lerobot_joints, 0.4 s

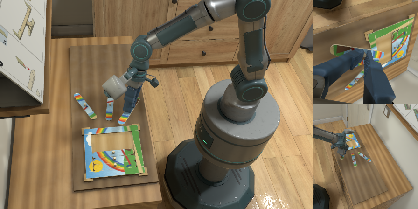R joints 13 12 117 28 44 11, 523 -32 80, 26 28 -93, 64 67 38, 7. Torso joints 45. Camera 800 729 1143, -29 -55 -78, -94 34 10
{"j1.pos": 13.2, "j2.pos": 11.5, "j3.pos": 116.6, "j4.pos": 28.1, "j5.pos": 44.0, "j6.pos": 11.5, "grip.pos": 8, "t1.pos": 45.1}

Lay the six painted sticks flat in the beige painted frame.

{"j1.pos": 7.3, "j2.pos": 10.7, "j3.pos": 117.8, "j4.pos": 24.5, "j5.pos": 35.2, "j6.pos": 35.5, "grip.pos": 6, "t1.pos": 45.1}
